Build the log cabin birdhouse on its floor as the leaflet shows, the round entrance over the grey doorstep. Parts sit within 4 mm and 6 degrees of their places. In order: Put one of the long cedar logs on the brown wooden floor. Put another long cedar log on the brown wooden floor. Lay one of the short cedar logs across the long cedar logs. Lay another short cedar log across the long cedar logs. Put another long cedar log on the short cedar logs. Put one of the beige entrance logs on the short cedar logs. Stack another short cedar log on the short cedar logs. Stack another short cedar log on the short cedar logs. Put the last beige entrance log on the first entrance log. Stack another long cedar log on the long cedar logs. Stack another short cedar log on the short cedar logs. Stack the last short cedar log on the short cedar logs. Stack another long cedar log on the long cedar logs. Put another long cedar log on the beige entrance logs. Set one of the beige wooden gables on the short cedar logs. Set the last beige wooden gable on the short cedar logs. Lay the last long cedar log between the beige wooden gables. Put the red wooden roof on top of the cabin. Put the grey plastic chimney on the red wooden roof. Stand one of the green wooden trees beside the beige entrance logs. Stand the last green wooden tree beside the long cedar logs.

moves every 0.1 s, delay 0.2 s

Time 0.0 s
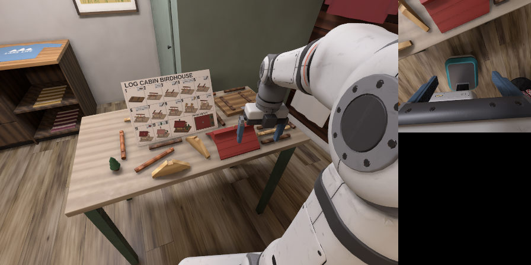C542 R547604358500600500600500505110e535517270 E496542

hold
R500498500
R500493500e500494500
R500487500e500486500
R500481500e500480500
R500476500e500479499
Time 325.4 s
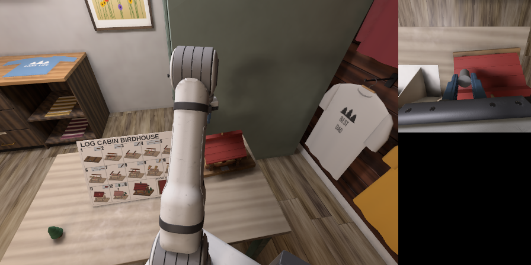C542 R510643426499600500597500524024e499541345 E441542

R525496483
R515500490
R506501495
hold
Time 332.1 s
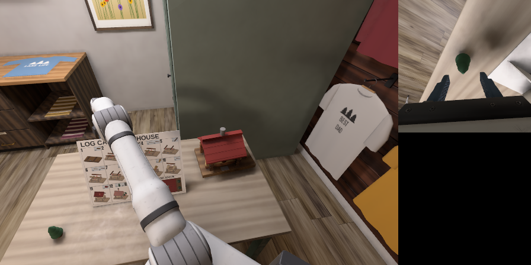C542 R375678422483597483570500429061e434589360 E441542

R500527501
R500522501
R500518501
R500513500
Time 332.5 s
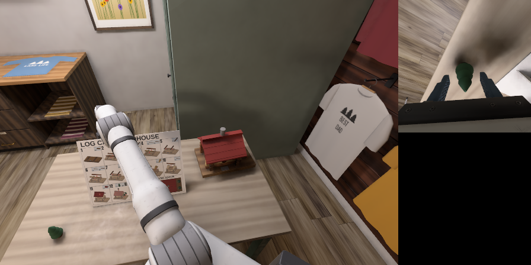C542 R375689423483597483570500429061e434597362 E441542

R501509499500500501469
hold
hold
hold
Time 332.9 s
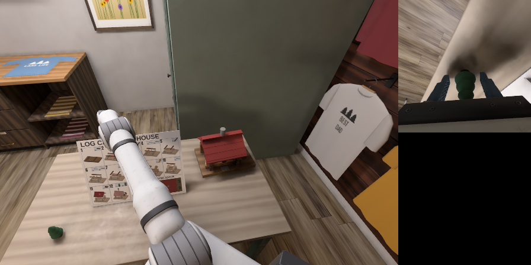C542 R375696423483597483570500429061e433602362 E441542

R500500500
hold
R500499500
R500492500
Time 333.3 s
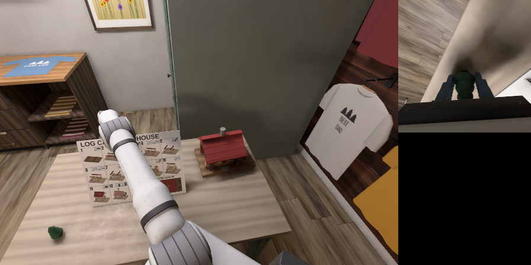C542 R375696423482597483570500429040e433602362 E441542

R503483500
R517477501
R534476502500501500500
R548475504500502500500
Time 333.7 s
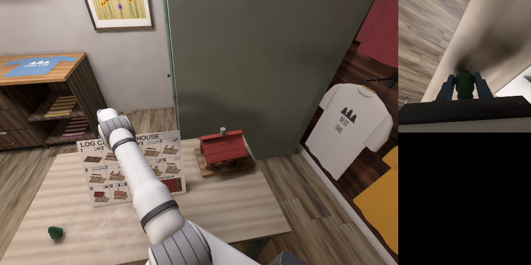C542 R376693423482597483570500429039e434599362 E441542

R556475504
R560476504500501499500
R562476505500502499500
R562475504
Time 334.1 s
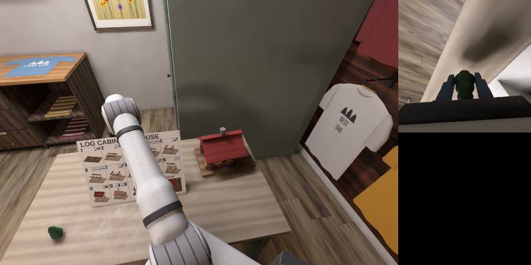C542 R393683424482597484569501427039e444581362 E441542

R562475504499502500500
R561477504499502499500
R561478505500502499500
R560478505500502499500
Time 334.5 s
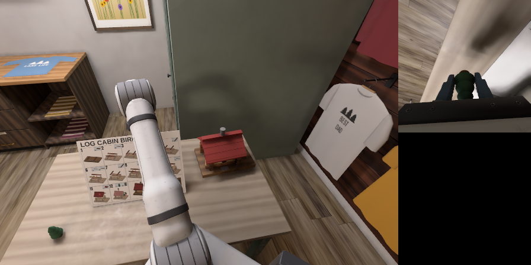C542 R419672426481597484567501426039e458566361 E441542

R561477505500502500500
R562477504500502500500
R563477503500503500500
R562476504499503499500
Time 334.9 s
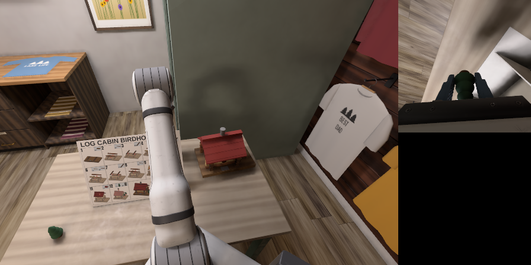C542 R445663428481597485564501424039e472557359 E441542

R562476505499502499500
R563477507500502499500
R563478506500503500500
R563477504
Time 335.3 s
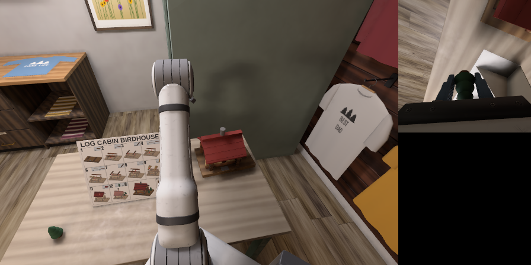C542 R471653429481597485562500421039e486552356 E441542

R562478501500502500500
R561479496500502499500
R561481492500503499500
R561484489
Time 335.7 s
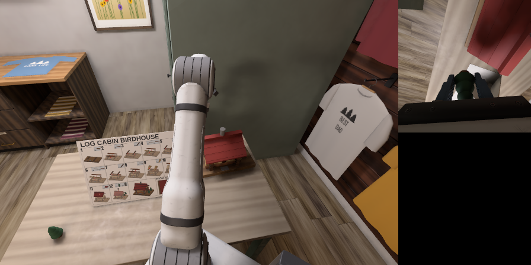C542 R497644431480597486559501419039e498550354 E441542

R562487487500502500500
R562490484500503500500
R561492482
R557496481500502499500
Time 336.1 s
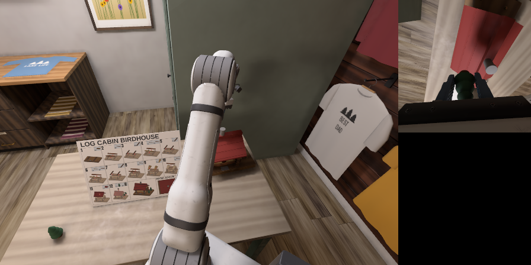C542 R523637426480597487556501417039e510548350 E441542

R553501481499502499500
R547509482
R542518485500502500500
R533527488
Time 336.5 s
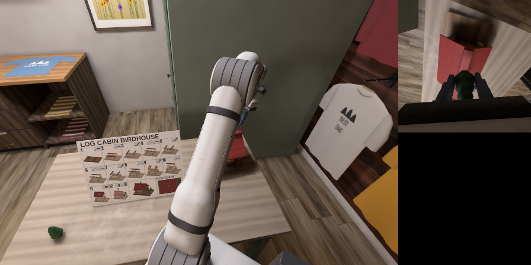C542 R547635418479597488553500415039e521548346 E441542

R525534491
R517543495500501499500
R511551497500502499500
R505558498500502500500
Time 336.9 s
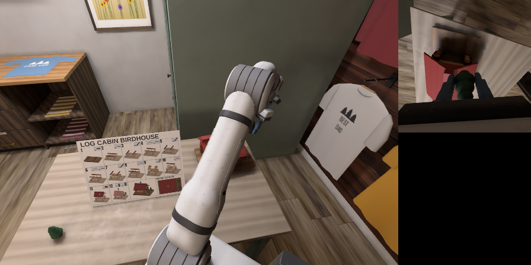C542 R562645413479597488551501414039e529553346 E441542

R502560499500502500500
R500555499
R500545500
R500531500501501500500
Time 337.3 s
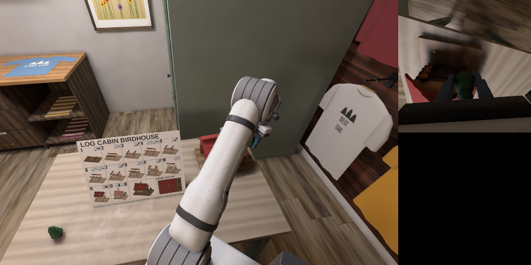C542 R565669412479597488549500413039e535564352 E441542

R500519500
R500509499
hold
hold
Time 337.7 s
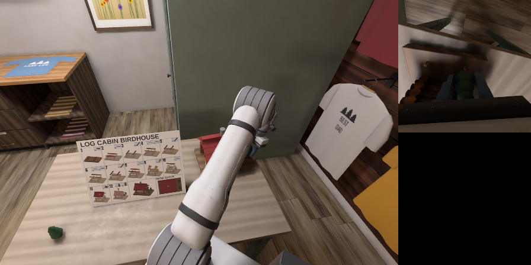C542 R565683411478597489548501412039e537571355 E441542

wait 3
R500501500
R500504499
R500506499
R500506500
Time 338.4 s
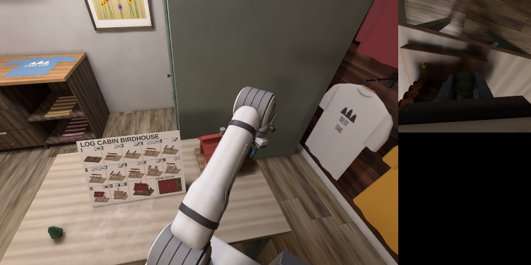C542 R565684411478597489548501412039e537571355 E441542

R500505500
R499506500
R499508499
R500500500
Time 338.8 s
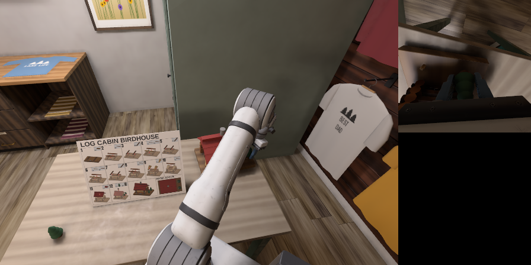C542 R565686411478597489548501412039e538573356 E441542

hold
hold
hold
hold
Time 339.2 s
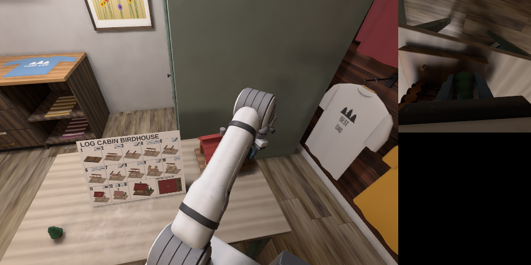C542 R565686411478597489548501412039e538573355 E441542

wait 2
R500499499
R499498499
hold
R498499500499500499500
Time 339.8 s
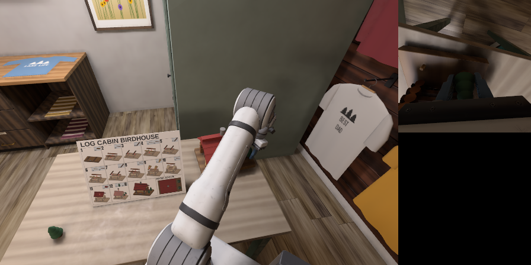C542 R565686411478597489548501412039e538573356 E441542

R499501500
R499503500500500500500
R500505500
R500505500
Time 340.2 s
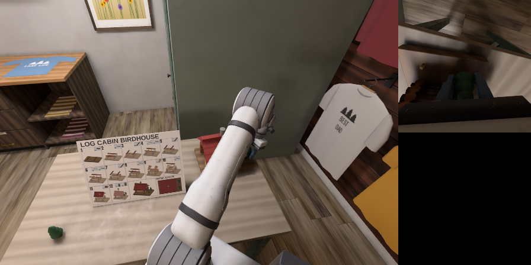C542 R564686411479597488548499412039e537572356 E441542

R499507500
R499506501
R500505501
R500504501
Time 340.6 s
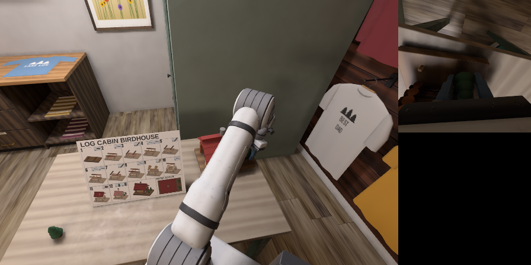C542 R564688411479597488548500412039e538573356 E441542

hold
hold
R500500500500500500515
R500500500500500500509
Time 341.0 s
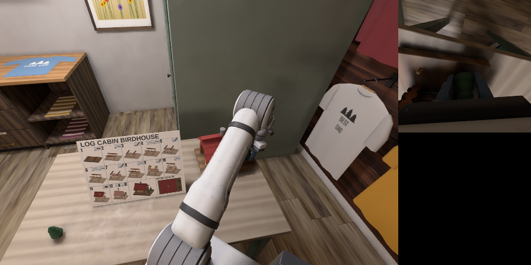C542 R565690411479597488548500412039e538575357 E441542

hold
hold
R500500500
hold
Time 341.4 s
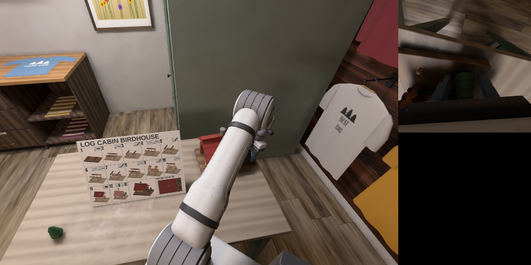C542 R565690411479597488548500412049e538575357 E441542

R500500500500500500507
R500492500
R500482500500500500513
R500465500
R499452499
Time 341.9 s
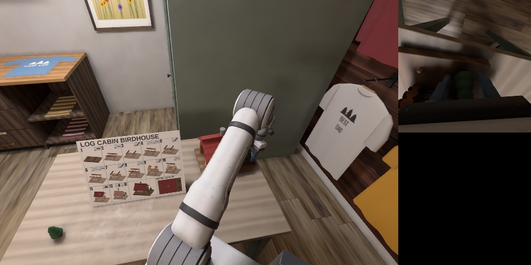C542 R565688411479597488548500412060e538574356 E441542

R499441501
R499438502
R497438500
R495440497500501500500
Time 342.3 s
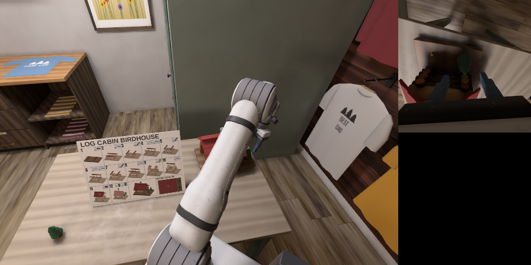C542 R564667411479597489548500412061e535563352 E441542

R489446493
R482454490
R473465486
R465473483
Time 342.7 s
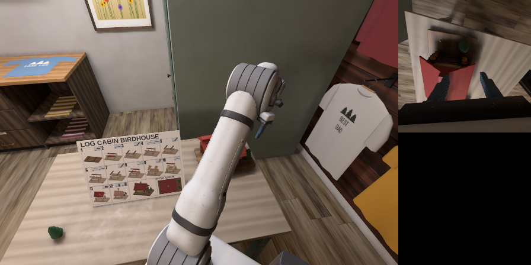C542 R561643410479597489547500412061e529551344 E441542

R457483478
R451491475
R447498473499501501500
R446502473
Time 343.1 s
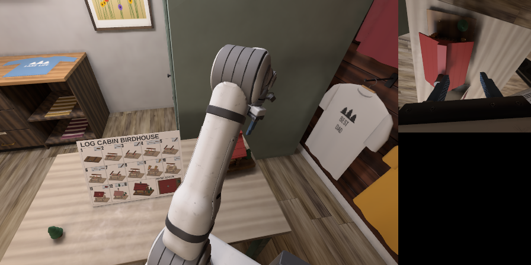C542 R545633402479597489547500412061e519539335 E441542

R444505473
R442506473500501500500
R441508473
R441510473
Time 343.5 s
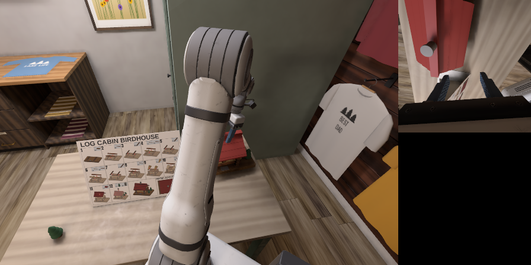C542 R522635391479597489546500411061e507529325 E441542

R441511474
R440512475500501501500
R439512476
R440513477
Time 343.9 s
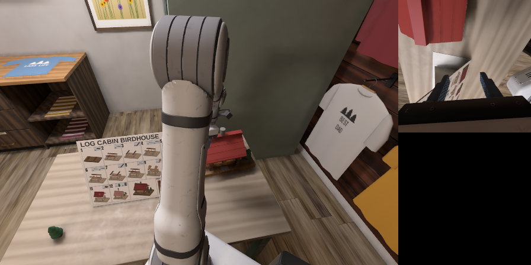C542 R497639380479597489545500411061e497524316 E441542

R440513477
R441513477500501501500
R441513476
R440514475
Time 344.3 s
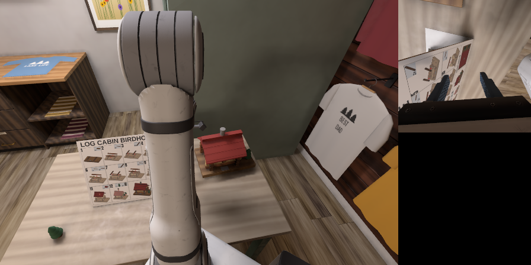C542 R472644370479597489545500410061e488521311 E441542

R441515476500501500500
R442516476
R443515476
R444515476
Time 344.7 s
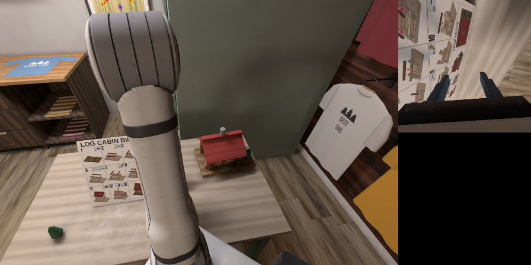C542 R448651360480597490543500410061e480521309 E441542

R443514475500501502500
R442513474
R442513472
R443515472
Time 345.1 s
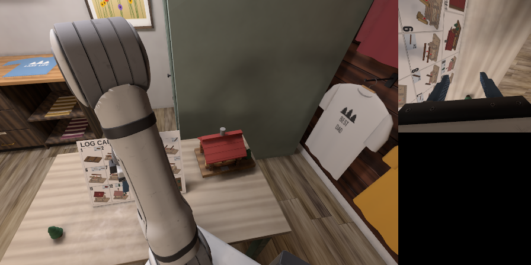C542 R424657349479597490542500409061e469523311 E441542

R442516472499501501500
R440517472
R440517473
R441516473
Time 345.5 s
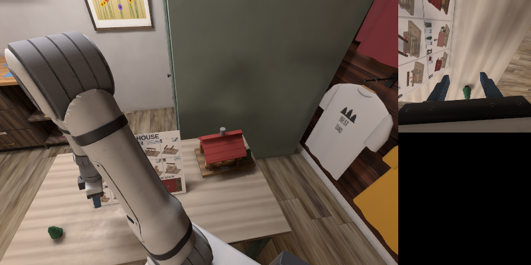C542 R400663337479597490542500409061e455528310 E441542

R441515473
R443515473
R450515477
R459513482
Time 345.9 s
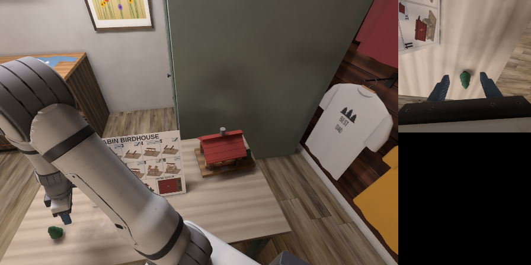C542 R376670326479597490542500409061e438535308 E441542

R472510488
R482507492
R491503496
R497501499
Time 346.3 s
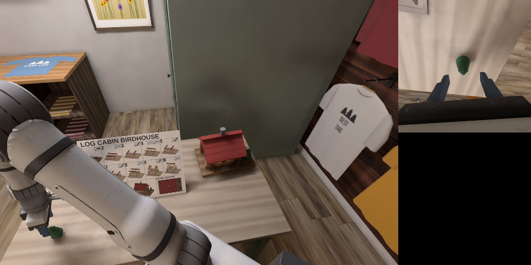C542 R362675319478597490542500409061e426542305 E441542

hold
hold
R499505501
R499511503
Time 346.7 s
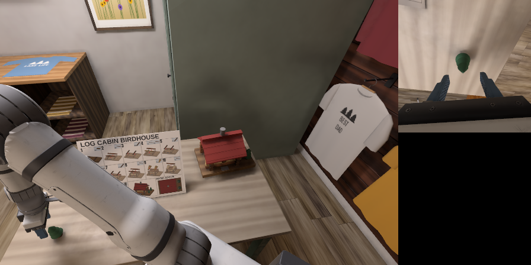C542 R360676318478597490542500409061e425544305 E441542

R499521503
R500528501
R500529500
R500526500
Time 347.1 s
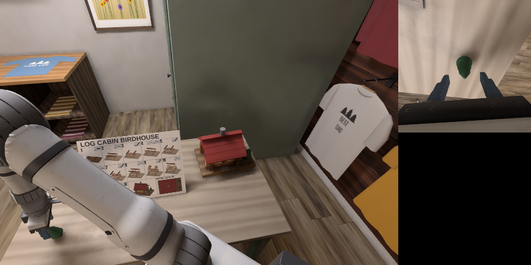C542 R360682319478597490542500409061e422547306 E441542

R500522500
R500517500
R500512500
R500508500501500500469
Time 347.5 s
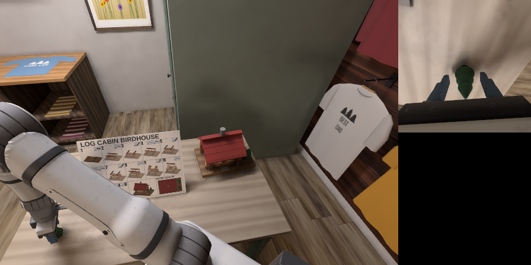C542 R360692319478597490542500409061e416554308 E441542

hold
hold
hold
hold
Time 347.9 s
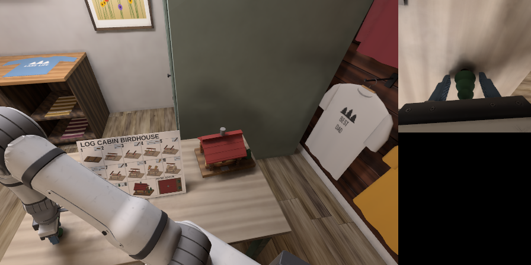C542 R360695319478597490542500409053e414557309 E441542

hold
R500499500
R501492500
R504484502
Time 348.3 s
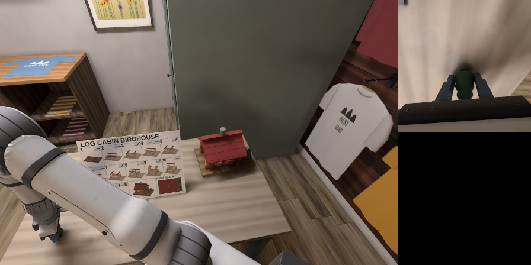C542 R360695319478597490542500409040e414556309 E441542

R515479506
R529478512500501500500
R543478518
R552478522
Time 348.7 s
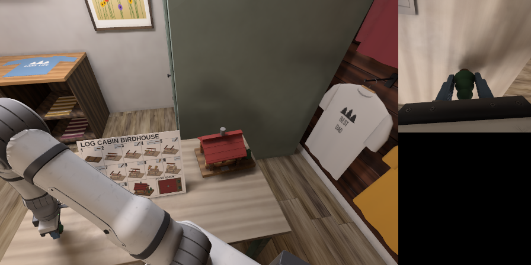C542 R364689321478597490541501409040e418552309 E441542

R557480525500501499500
R559481525
R559482525500501499500
R559482524
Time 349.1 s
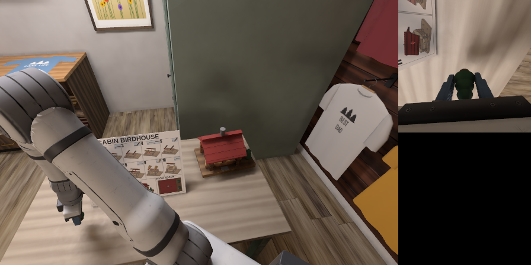C542 R385680330478597491540500408040e432541313 E441542

R559482525500501499500
R558482525500501499500
R557482526500502500500
R557482525
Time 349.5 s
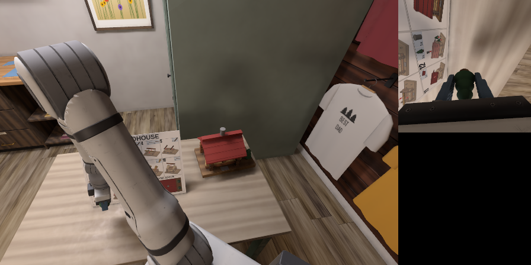C542 R410672340478597491539500408040e450532317 E441542

R557482526500501499500
R557481527500501498500
R557481528500502499500
R559481527
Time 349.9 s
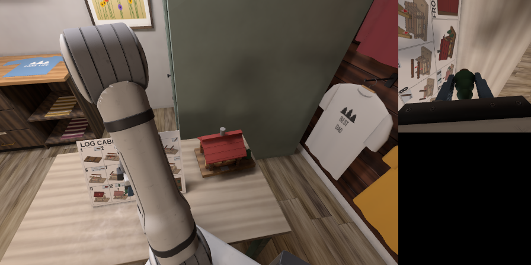C542 R433664350477597491537500407040e467526317 E441542

R558481527500501499500
R556481526500501499500
R556481526500501499500
R557479527500501499500
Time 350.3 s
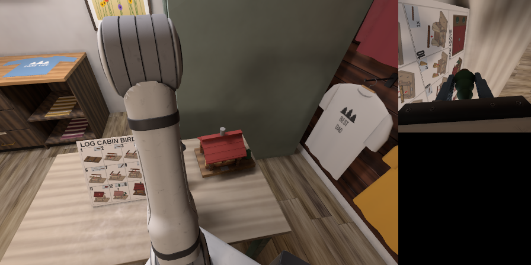C542 R457656361476597491535500406040e480523314 E441542

R557479527500502498500
R557480527
R557482528500501499500
R557483531500501499500
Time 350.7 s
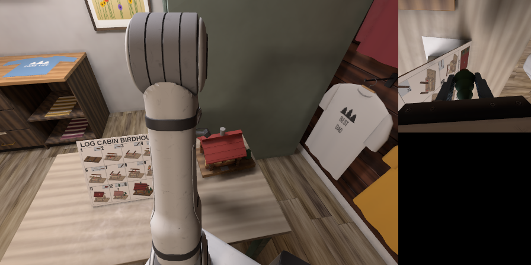C542 R481648372477597492532500405040e490522313 E441542

R556485534500502499500
R554486536
R553488538500501499500
R551490541500501499500
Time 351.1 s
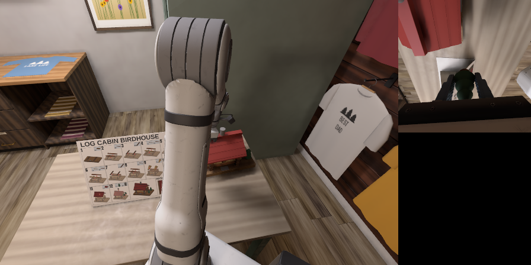C542 R504641384477597493530500405040e498524318 E441542

R549492543500502500500
R547493545
R546494546
R545496546500501499500
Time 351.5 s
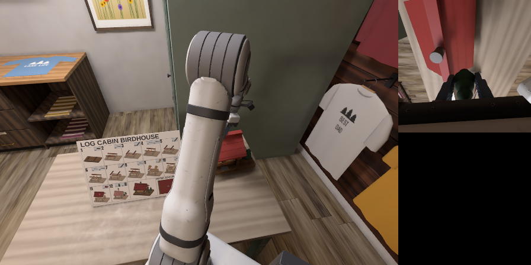C542 R525636401476597493529500404040e508531329 E441542

R543500543501502499500
R540504538
R535511532501501500500
R529518529500501500500
